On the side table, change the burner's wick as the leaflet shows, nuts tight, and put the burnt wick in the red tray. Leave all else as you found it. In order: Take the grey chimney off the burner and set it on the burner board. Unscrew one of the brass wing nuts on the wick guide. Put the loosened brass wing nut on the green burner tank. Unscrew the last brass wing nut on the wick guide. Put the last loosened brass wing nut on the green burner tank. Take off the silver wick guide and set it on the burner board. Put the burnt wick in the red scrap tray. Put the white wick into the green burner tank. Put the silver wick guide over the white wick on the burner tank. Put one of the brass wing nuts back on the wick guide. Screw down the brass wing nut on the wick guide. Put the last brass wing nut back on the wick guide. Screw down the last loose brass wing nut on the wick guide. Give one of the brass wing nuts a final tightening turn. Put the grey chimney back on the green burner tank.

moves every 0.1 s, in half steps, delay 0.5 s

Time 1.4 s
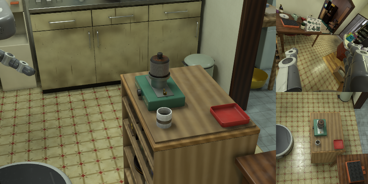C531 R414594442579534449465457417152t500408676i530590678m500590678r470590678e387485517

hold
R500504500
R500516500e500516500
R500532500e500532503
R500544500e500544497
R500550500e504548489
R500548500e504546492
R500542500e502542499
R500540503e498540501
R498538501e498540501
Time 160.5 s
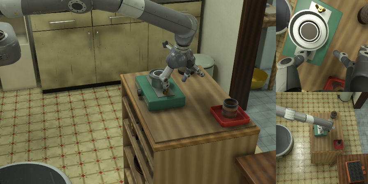C531 R537673569494597524583492556074t500451676i530621660m500548678r470622660e448572537

R498526504
R496516505
R488508501
R480504503
R476498511
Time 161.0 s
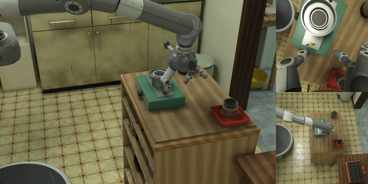C531 R537672558494597524583492556075t500450676i530621660m500548678r470622660e448574533

R477498516
R482500522
R490500526
R497500528
R505500526
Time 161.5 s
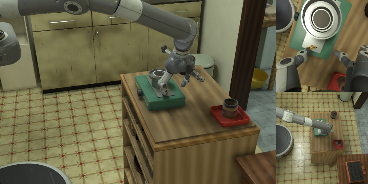C531 R534674559494597523583492556075t500450676i530621660m500548678r470622660e447572531

R513500523
R518500519t500502500
R523500513
R526500508t500503500
R518500504
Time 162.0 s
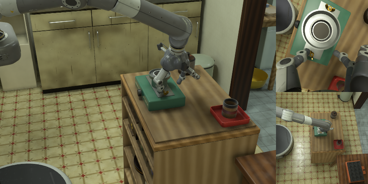C531 R531674565494597523582492556077t500448676i530621660m500548678r470622660e446568531

R506498501t500504500
R499482498
R495466491
R501470459
R504490431t500499500
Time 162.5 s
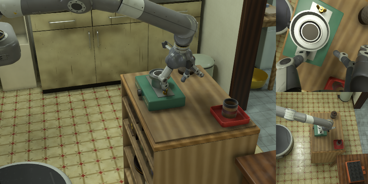C531 R536674569493597524583492556077t500448676i530621660m500548678r470622660e449573537

R505514445
R502528480
R500526503
R498516504
R488508501
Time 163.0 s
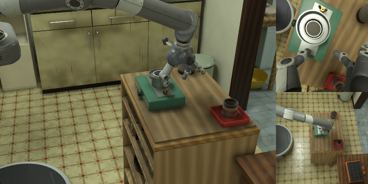C531 R537669561494597523583492556074t500451676i530621660m500548678r470622660e447571534

R477502503
R475498510
R477500516e492480486
R483500524t500499500
R490500526
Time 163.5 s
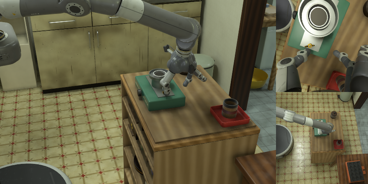C531 R537674558494597524583492556075t500450676i530621660m500548678r470622660e448575533

R497500528
R505500526
R513500523
R518500519
R523500513
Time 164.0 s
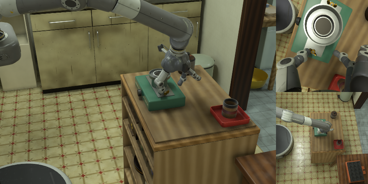C531 R531674562494597523582492556076t500449676i530621660m500548678r470622660e446569530

R526500508t500503500
R518500504
R506498501t500504500
R499482498
R495466491
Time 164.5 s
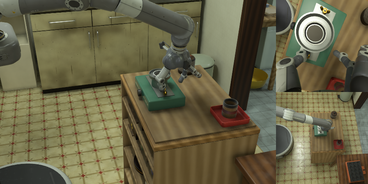C531 R534674568493597524583492556077t500447676i530621660m500548678r470622660e448572536

R501470459
R504490431t500499500
R505512445
R502528480
R498528501
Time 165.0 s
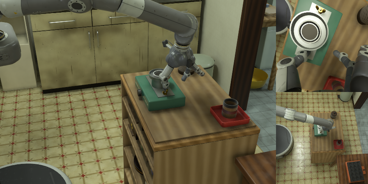C531 R536672569494597524583492556075t500450676i530621660m500548678r470622660e449573537

R497518502
R488506501
R478502504
R476498511
R477500516
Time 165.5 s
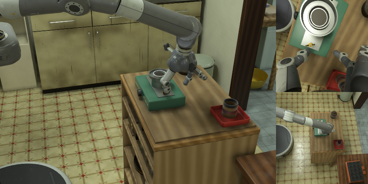C531 R537673558493597524583492556075t500450676i530621660m500548678r470622660e448575533

R482500522e494484492
R488500524
R498500527
R505500526
R511500524
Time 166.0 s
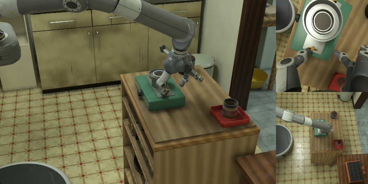C531 R532674560494597523582492556075t500450676i530621660m500548678r470622660e446569531

R519500521
R524500514
R526500508t500503499
R517500502
R506498498t500504499
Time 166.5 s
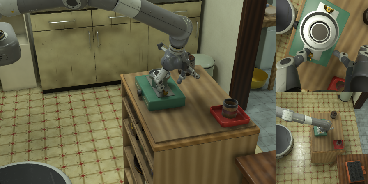C531 R532674566494597523582492556077t500448676i530621660m500548678r470622660e447569533

R499482498t500503500
R497466492
R501470459
R504490431t500499500
R505512445
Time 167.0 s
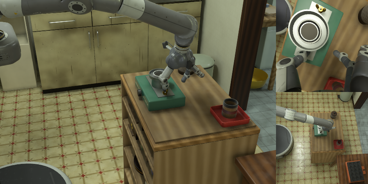C531 R536674569493597524583492556076t500449675i530621660m500548678r470622660e449574537

R501528482
R498528501
R500518503
hold
R500502500
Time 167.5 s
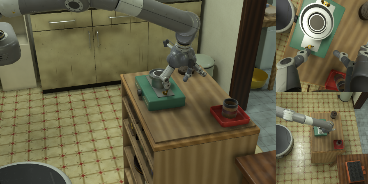C531 R537669559494597524583491556074t500451675i530621660m500548678r470622660e447571534

hold
hold
R488500501
R476500506
R475498510
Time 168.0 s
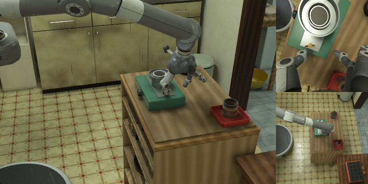C531 R537674558494597524583492556074t500451675i530621660m500548678r470622660e448575533

R477498516
R482500522t500499501
R488500524e497492500
R498500527t500499501e501502504
R505500526
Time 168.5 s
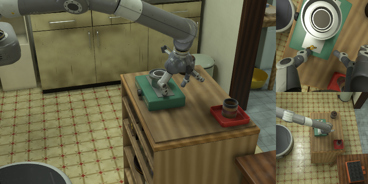C531 R533674559494597523582492556074t500451675i530621660m500548678r470622660e447570531

R511500524
R518500519t500502500
R524500514t500503500
R528500506t500504499
R517500502
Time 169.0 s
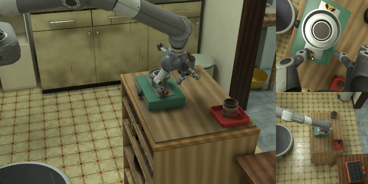C531 R531674565494597523582492556078t500447676i530621660m500548678r470622660e446568532

R506498498t500505499
R499482498
R497466492
R501470462
R504490431t500499500
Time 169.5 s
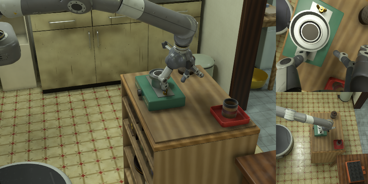C531 R536675569493597524583492556076t500449676i530621660m500548678r470622660e449574537

R505512445
R502528480t500498500
R498528501
R497518502
R488508501
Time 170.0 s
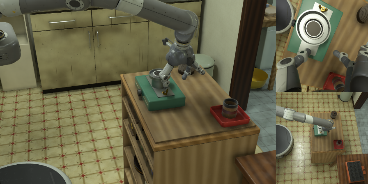C531 R537669561494597523583492556073t500452675i530621660m500548678r470622660e447571534

R478502504
R475498510
R477498516
R483500524t500499501
R490500526
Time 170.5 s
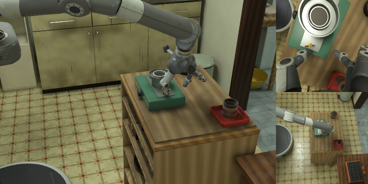C531 R536675558494597524583492556075t500450675i530621660m500548678r470622660e448574532

R497500528
R505500526
R513500523t500502500
R519500521t500503500
R523500513
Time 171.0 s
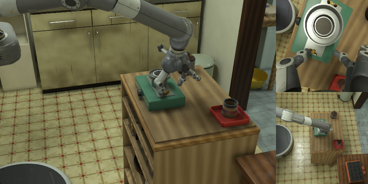C531 R531675562494597523582492556077t500448676i530621660m500548678r470622660e446568531

R525500506t500504500
R518500501
R506498501t500505499
R499482498
R497466492
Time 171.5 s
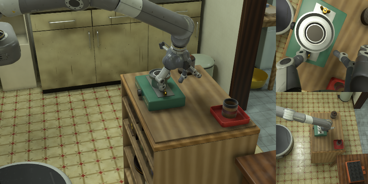C531 R534675568493597524583492556078t500447676i530621660m500548678r470622660e448571536

R499472460e492488476
R504490431t500499500e495510468
R507512444t500498500
R502528480
R497528502
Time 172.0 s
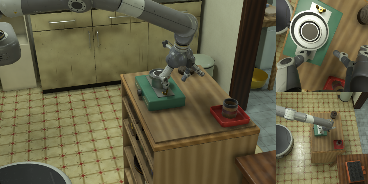C531 R536671568494597524583492556073t500452675i530621660m500548678r470622660e448571537

R498516504
R492508499
R483504501
R479498506
R482498509
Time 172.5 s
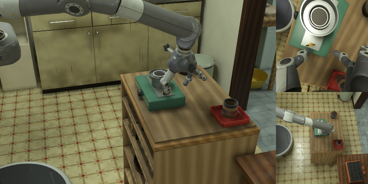C531 R537674558494597524583492556074t500451675i530621660m500548678r470622660e448575533

R483500514t500499501
R487500515
R493498511
R496500505
hold
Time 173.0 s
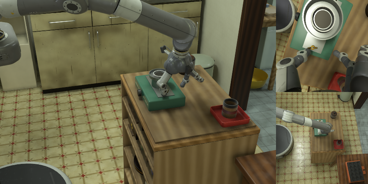C531 R533675559494597523582492556074t500451675i530621660m500548678r470622660e446571530

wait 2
Rt500495502m500506502
Rt500483504m500520503
Rt500468502m500528502
Rt500465498m500535498
Rt500476497
hold
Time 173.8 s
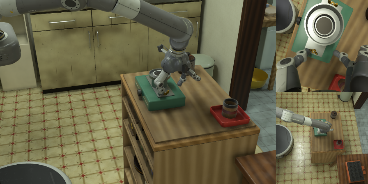C531 R531675561494597523582492556077t500448676i530621660m500548678r470622660e446569530

Rt500492498
Rt500496499
R500498500t500498499
R500484497
R502470496
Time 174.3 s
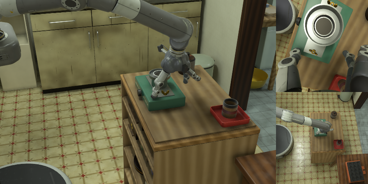C531 R531675561494597524583492556152t500412677i530621660m500588679r470622660e446569530

R502472496500498500500
R500484497497496500500t500504500i500503497m500496500r500503497
R499494498497496500500t500512500m500488500
R497494500498494501500
R495494496498494501500t500510499i500504496m500490499
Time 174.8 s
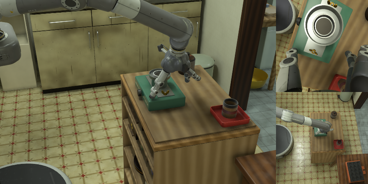C531 R531673561494597524583492556152t500408676i530621660m500590678r470622660e445567530

R495498496498496501500t500508499m500490499
R495498496498496501500t500507500m500489500
R496498498497494500500t500507500m500488500
R496498498496494501500t500507500m500488500
R493498498497494502500t500507500m500488500
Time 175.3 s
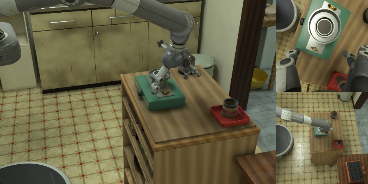C531 R531669560493597522581493559139t500417677i530620661m500579679r470621660e445566530

R495498496498496501500t500508499m500488500
R495498496497496500500t500508499m500488500
R495498496497494500500t500509500m500488500
R494500499498494501500t500509500m500488500
R493502498498496501500t500510500m500488500
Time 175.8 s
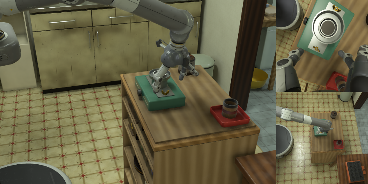C531 R530668559491598519578494563112t500428676i530620661m500563678r470621660e445565531

R495500496498494501500t500510500m500488500
R495500496497494500500t500510500m500488500
R493502498497496500500t500511500m500488500
R493502498498496501500t500512500m500488500
R496500498498494501500t500512500m500488500
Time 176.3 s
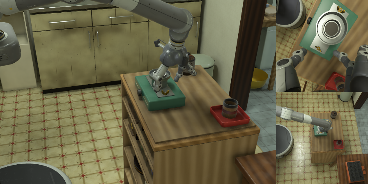C531 R528668558490598517574496567084t500439676i530620661m500546678r470621660e445564532

R496502498498494501500t500512500m500495500
R494502499497496500500t500512500m500495500
R496504498497496500500t500512500
R499504498498494501500t500513500
R500504500498496501500t500509500
